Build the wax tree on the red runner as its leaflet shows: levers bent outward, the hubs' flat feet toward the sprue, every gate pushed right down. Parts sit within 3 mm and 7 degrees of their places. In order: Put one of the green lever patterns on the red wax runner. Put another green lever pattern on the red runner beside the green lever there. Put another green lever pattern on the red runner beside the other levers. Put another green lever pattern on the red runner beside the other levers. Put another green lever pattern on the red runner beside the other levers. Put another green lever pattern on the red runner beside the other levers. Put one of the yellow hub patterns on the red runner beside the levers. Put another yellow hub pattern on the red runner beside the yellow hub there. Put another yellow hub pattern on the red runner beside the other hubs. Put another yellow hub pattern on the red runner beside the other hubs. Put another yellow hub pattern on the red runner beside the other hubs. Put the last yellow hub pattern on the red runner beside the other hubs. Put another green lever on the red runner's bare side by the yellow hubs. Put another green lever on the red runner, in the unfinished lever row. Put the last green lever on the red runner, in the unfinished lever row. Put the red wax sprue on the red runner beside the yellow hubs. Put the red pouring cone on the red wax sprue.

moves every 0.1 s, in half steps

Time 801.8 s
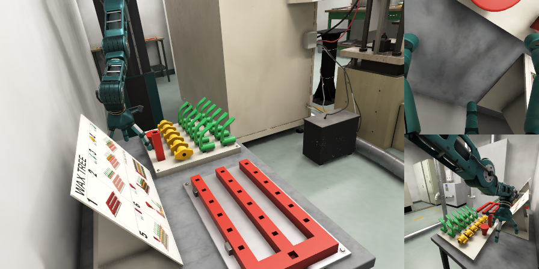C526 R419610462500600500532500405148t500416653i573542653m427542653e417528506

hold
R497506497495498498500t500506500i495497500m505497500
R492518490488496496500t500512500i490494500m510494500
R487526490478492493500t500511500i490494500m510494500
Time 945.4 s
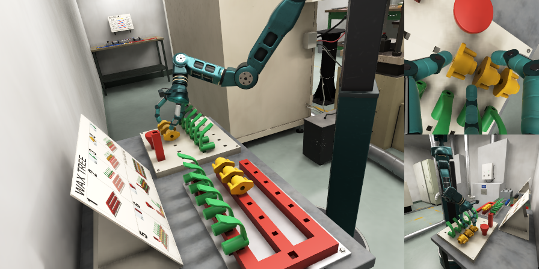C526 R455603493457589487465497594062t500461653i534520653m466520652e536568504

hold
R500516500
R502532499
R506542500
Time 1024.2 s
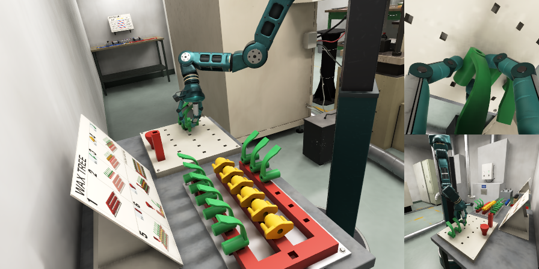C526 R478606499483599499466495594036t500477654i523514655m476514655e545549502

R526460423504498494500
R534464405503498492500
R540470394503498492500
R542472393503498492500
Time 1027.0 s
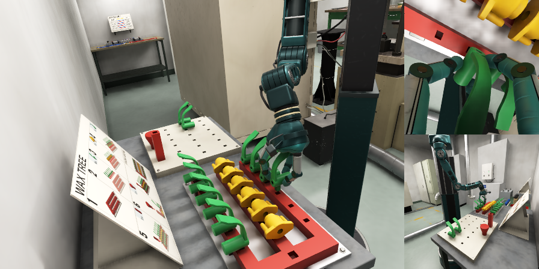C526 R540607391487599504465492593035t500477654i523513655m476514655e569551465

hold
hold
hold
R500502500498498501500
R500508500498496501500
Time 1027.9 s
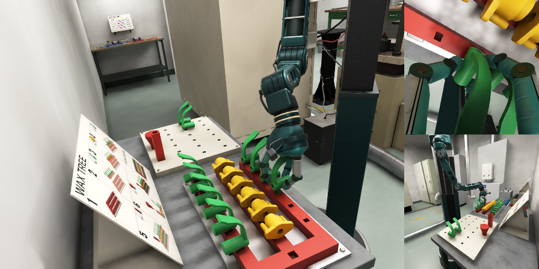C526 R540610391487599503464492593035t500477654i523513655m476514655e569551466

R500512500
R500512500
R500510500
R500508500
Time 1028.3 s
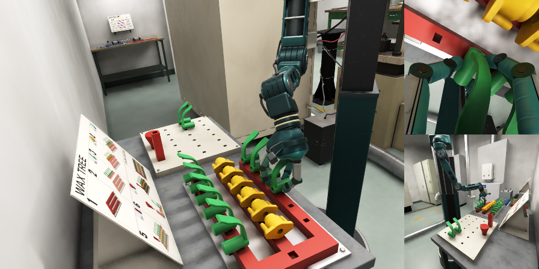C526 R540612391487599503464492593035t500477654i523513655m476514655e569551466

R501506502
hold
hold
Rt500503498i494497498m506497498
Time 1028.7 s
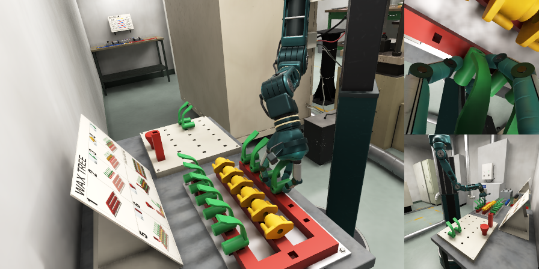C526 R540612391486599503464493593035t500477654i523513655m476514655e569551466

Rt500501499i498499499m503499499
R499502503t500501500i501500500m499500500
Rt500501500i502501500m498501500
Rt500499500i502501500m498501500
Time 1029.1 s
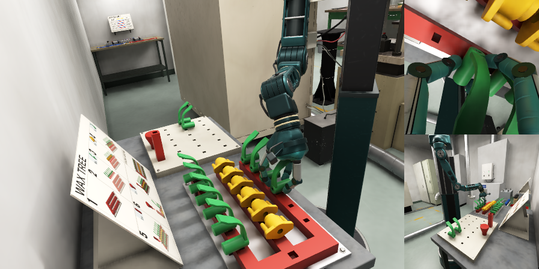C526 R540612391487599503463493593038t500475655i524514654m475515655e569551466

Ri503502500m497502500
Rt500496499i504503500m496502500
Rt500491498i507504499m494503498
Rt500493498i503502498m498501498
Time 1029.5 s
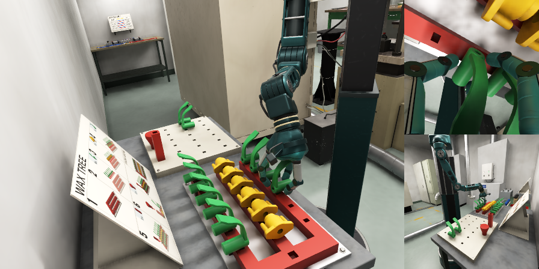C526 R540613392487599503463492593050t500468653i529517654m471517654e569551466

R498496501t500497499i500500499m500500498
R497484499i498499499m502499499
R492466497500502500500
R486446491502506499500t500501500
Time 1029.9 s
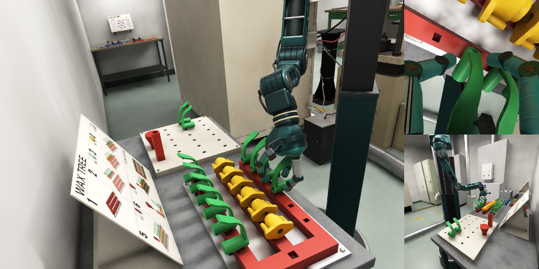C526 R539608391487599503464492593049t500467653i528516653m472516653e569551466

R478434487503508501500
R475438490503508501500
R476446499503508501500
R472448511501508502500
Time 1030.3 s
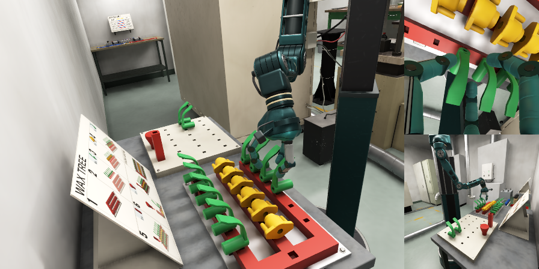C526 R534596390486599505470491595048t500468652i528516653m472516653e566549462

R464446523501506504500
R453444544502506506500
R445442562501506508500
R443448580502506510500
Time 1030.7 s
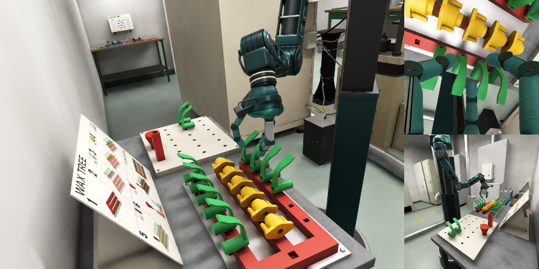C526 R525585398483598506474490596048t500468652i528516653m472516653e563550464

R442456589502506510500
R444466594502504510500
R448470597502502510500
R449474601502502512500
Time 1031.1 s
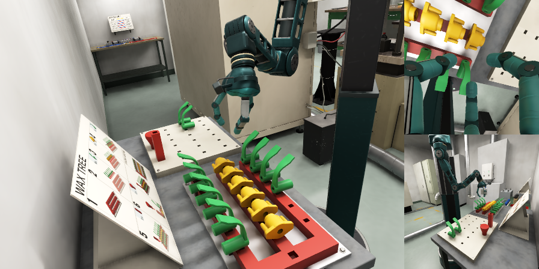C526 R514577417476597506478488597048t500468652i528516653m472516653e562552473

R450478603502504512500
R452482602501504513500
R452484604502502512500
R454486604502502512500
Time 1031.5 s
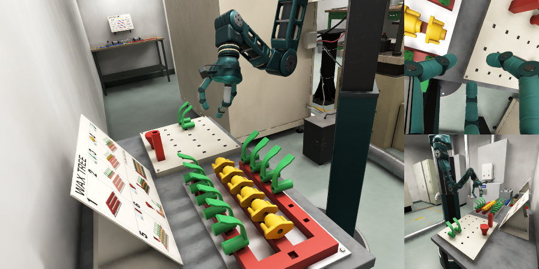C526 R502573441467594507481486597048t500468652i528516653m472516653e563554482

R455488605502502512500
R457490605503502514500
R457492605503502514500
R458496607503502514500
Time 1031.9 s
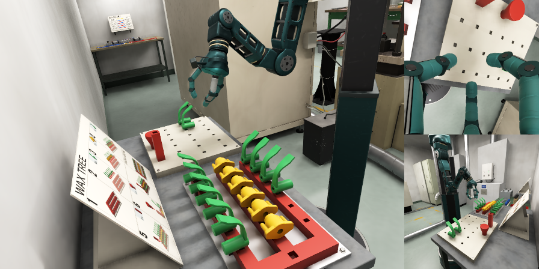C526 R493571463459591508483483597048t500468652i528516653m472516653e564555489

R458496608503502514500
R460500608502502512500
R462504607502500512500
R462510607504500511500
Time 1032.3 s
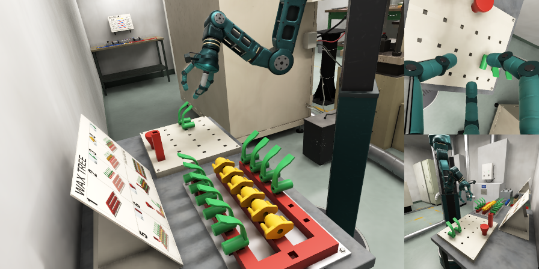C526 R485571485451587509485481597048t500468652i528516653m472516653e565556494

R463514609504500511500
R465520608504498509500
R468526605502494506500
R469540598500490500500
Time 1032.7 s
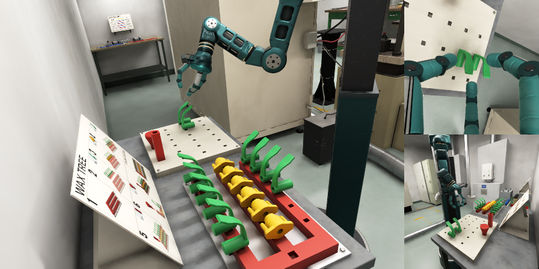C526 R478575507446584509483479596048t500468652i528516653m472516653e562555500

R471556584498486494500
R473578553498484488500
R478592521499486486500
R486594497501490485500
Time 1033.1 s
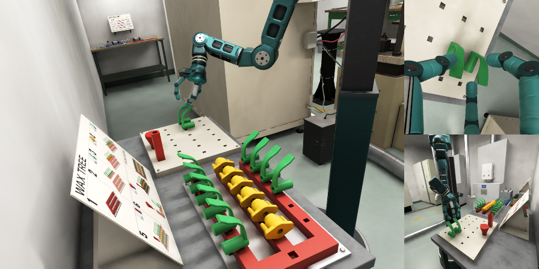C526 R473590516451587502473483595048t500468652i528516653m472516653e555552506

R490584487501492487500
R495562491503496490500
R495540498504498494500
R496520501
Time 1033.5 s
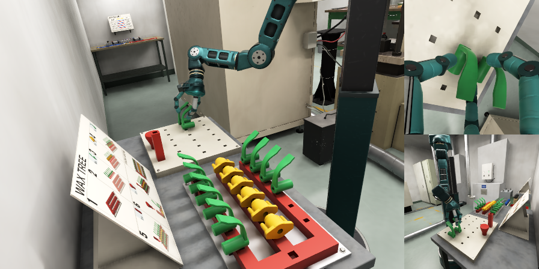C526 R472604515458591502467483593048t500468652i528516653m472516653e552551506

hold
hold
hold
R500500500498502494500
R497504499498502488500
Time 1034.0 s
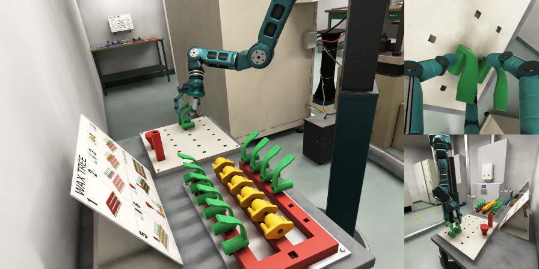C526 R472604515459591502468484593048t500468652i528516653m472516653e551551506

R494506500496502480500
R494510500494502474500
R496514501494502474500
R499522498496500480500
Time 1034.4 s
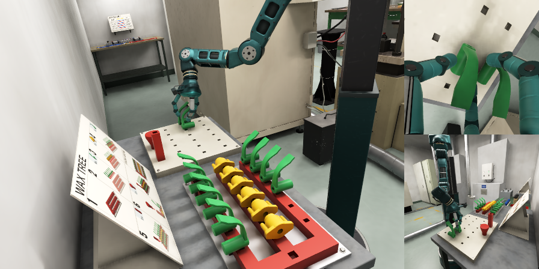C526 R471607515474597499467492594048t500468652i528516653m472516653e542546509

R502530499499500486500
R502534499498500490500
R502534499
R501530497499500498500
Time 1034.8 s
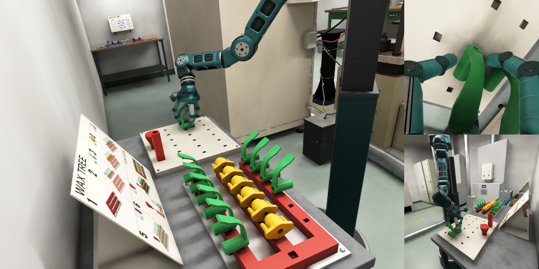C526 R471613515482598498467496594048t500468652i528516653m472516653e537543511

R501518497
hold
hold
hold
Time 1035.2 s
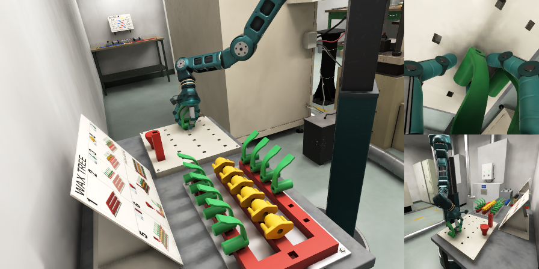C526 R472616514482598498467496594048t500468652i528516653m472516653e536542511

Rt500507501i495497501m505497501
Ri496498501m504497501
Rt500507501i496497501m505497501
Rt500507499i494497499m506496499
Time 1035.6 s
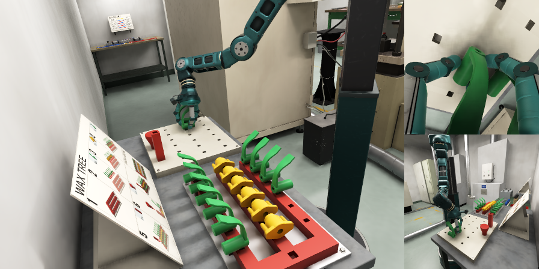C526 R472616514482598498467496594038t500474654i524514654m475514654e536542511

Rt500510498i494496499m507496499
Rt500512497i493496499m507496498
Rt500513496
Rt500515494i493496498
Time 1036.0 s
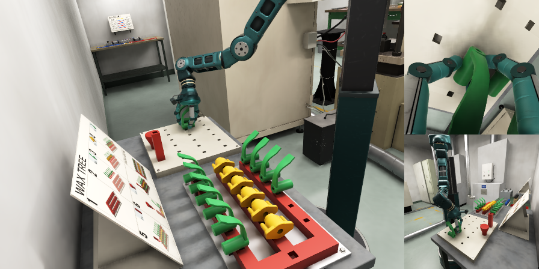C526 R472616514482598498467496594035t500476654i522513654m476514654e536542511

Rt500516493
Rt500517493
hold
hold
R501490502
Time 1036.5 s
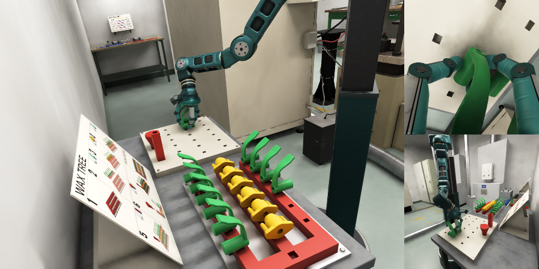C526 R472615514482598498467496594034t500477654i522513654m476514654e536542511

R501478502
R501466502
R501462497
R505460474501500497500
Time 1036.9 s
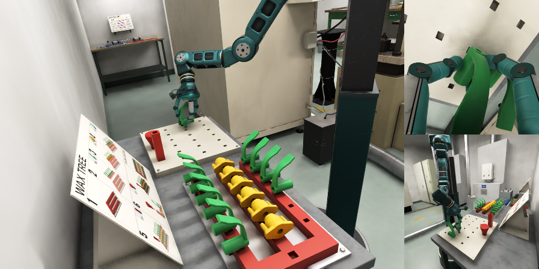C526 R472609514482598498467496594034t500477654i522513654m476514654e538543510

R512464444502500495500
R518468414504498494500
R523474394503498492500
R529478386503496492500
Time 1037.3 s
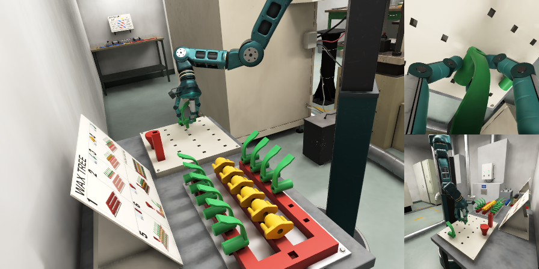C526 R476603496487599500466495594034t500477654i522513654m476514654e542547502

R533480386503496492500
R536480389503498492500
R536478389503498492500
R541480390503498492500
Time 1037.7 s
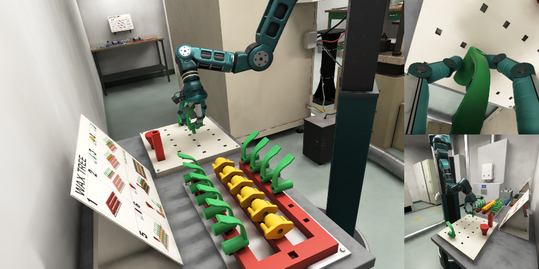C526 R483598473492600504463494593034t500477654i522513654m476514654e546550493

R541480390502498495500
R543482391502498495500
R545480390
R549480393501500497500
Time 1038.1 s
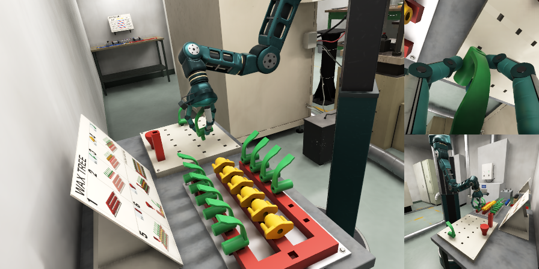C526 R493594450495600506462493592034t500477654i522513654m476514654e549550485

R549482395501500497500
R551482394501500497500
R551482394
R554484395500502500500
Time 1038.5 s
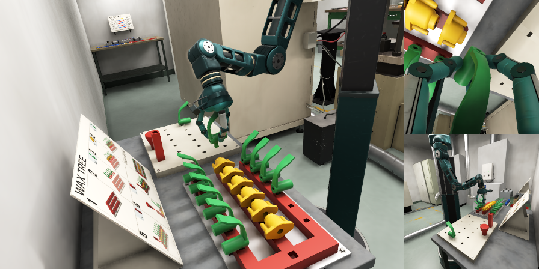C526 R502591431496600508462492592034t500477654i522513654m476514654e552550476

R556486397
R559488398499502503500
R562488399497504503500
R562490401
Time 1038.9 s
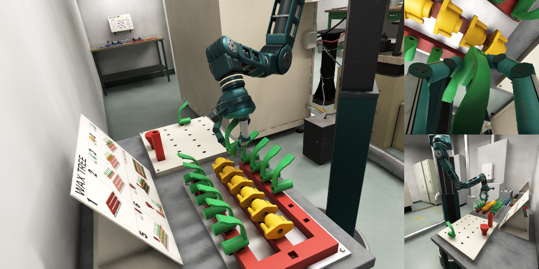C526 R516588407495600508465491593034t500477654i522513654m476514654e555548467

R565494402497502503500
R568502403495502504500
R571508406493502505500
R573518416493502505500
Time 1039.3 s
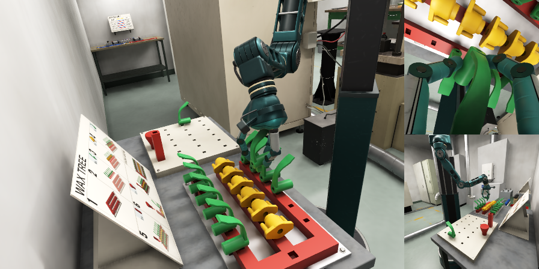C526 R528589389493600506466492594034t500477654i522513654m476514654e559546457

R569526428491500505500
R558534452491500505500
R547540473493498505500
R538552494493496505500
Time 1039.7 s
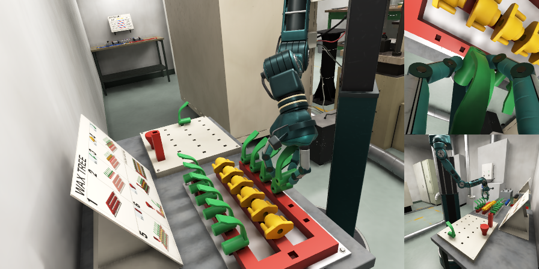C526 R541596378489599501466495594034t500477654i522513654m476514654e565546454

R533558502493496505500
R524554506
R512540504496498501500
R503524503
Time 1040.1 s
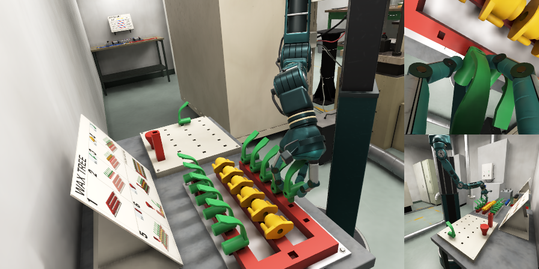C526 R545607378487599498464497593034t500477654i522513654m476514654e569548458

hold
hold
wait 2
R502502499498500501500
R502508499497502503500
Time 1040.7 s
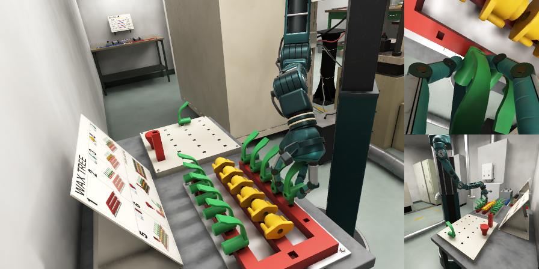C526 R545607378486599497464498593034t500477654i522513654m476514654e569548459

R503510501
R501512502
R500512500
R500512500
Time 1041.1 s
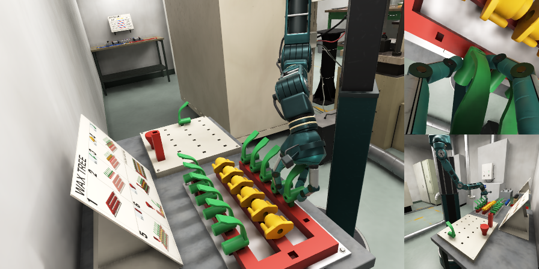C526 R545610378485599497465498594034t500477654i522513654m476514654e569549459

R500512500
R500512500
R500510500
R501508502
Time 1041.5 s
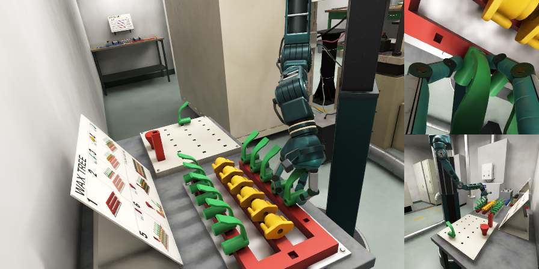C526 R545612378485599497465498594034t500477654i522513654m476514654e569549459

R500504500
hold
R500502500
hold
Rt500502499i496498499m504498499
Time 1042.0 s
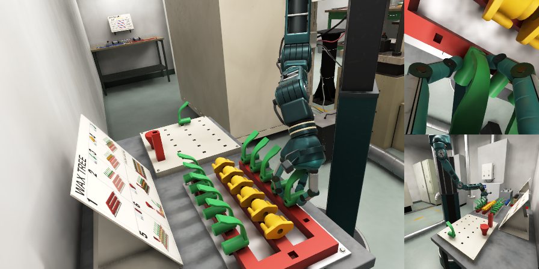C526 R545612378485599496465498594034t500477654i522513654m476514654e569549459

Rt500501500i499500500m501500500
Rt500499500i501500500m499500500
R499502503i502501500m498501500
Rt500499499i502501500m498501500
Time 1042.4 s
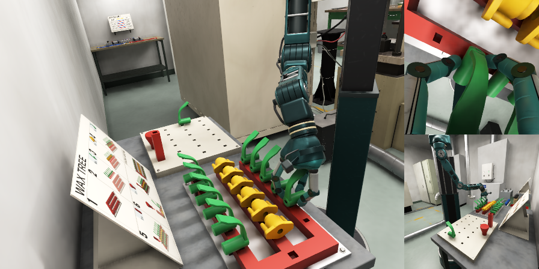C526 R545612379485599496465498594037t500474654i523513654m475514655e569549459

Rt500498499i503502500m497502500
Rt500493499i506504499m494503499
Rt500491499i506504499
Rt500495499i503502498m498501498
